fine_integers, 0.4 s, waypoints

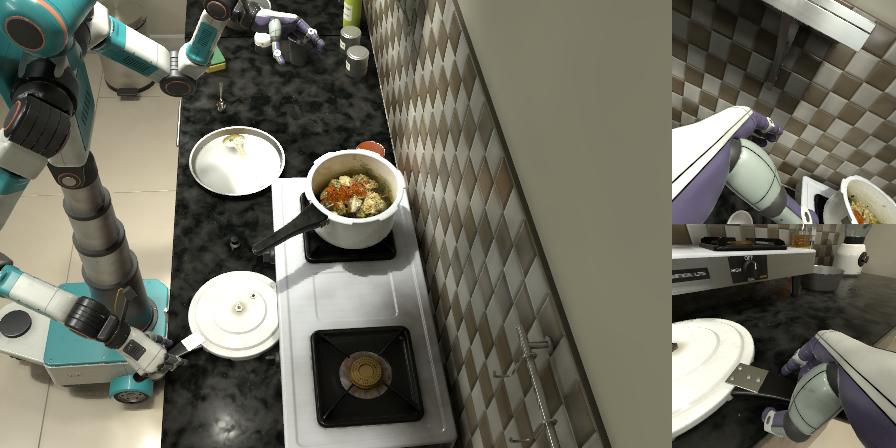R 255 -474 17, 49 33 -81, 57 -82 0, 26, tips 15 16 122, 15 78 123, 6 36 87, -8 32 78, -18 32 70. L 570 91 407, 44 -78 -45, -87 -49 1, 93, tips 15 10 122, 21 -103 119, 4 -105 123, -13 -106 119, -28 -101 98. Camera 469 -1249 1451, 10 61 -78, 99 -10 5
25505,-47406,1700,-26948,-8493,-8800,2616,1477,1613,12178,1493,7832,12317,632,3627,8697,-830,3163,7816,-1809,3205,7021,57032,9121,40700,19871,-11508,12225,9310,1496,969,12203,2127,-10338,11906,400,-10490,12291,-1257,-10562,11937,-2837,-10149,9843

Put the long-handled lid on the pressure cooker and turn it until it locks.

25720,-47267,1255,-26948,-8474,-8796,2675,1494,1776,12174,1484,8051,12315,625,3624,8702,-833,3120,7809,-1790,3218,7064,57035,9097,40695,19871,-11509,12222,9310,1496,969,12203,2127,-10338,11906,400,-10490,12291,-1257,-10562,11937,-2837,-10149,9843
